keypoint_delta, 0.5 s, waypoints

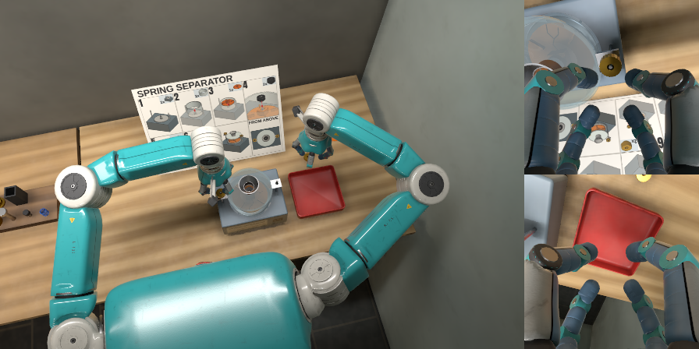R 129 1044 520, 0 100 0, 97 0 -22, 37, tips 0 -25 123, 25 0 123, 0 25 123, -25 0 123. L -124 1022 423, 0 100 0, -68 0 -73, 36, tips 0 24 123, 25 0 123, 0 -25 123, -25 0 123. Base. Camera 1246, -1 92 40, 100 1 0

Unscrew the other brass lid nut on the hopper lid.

R498483481512500514490500483i500500500m500500500r500500500 L500520500487500509515500488t500500500i500500500m500500500r500500500 B500500500
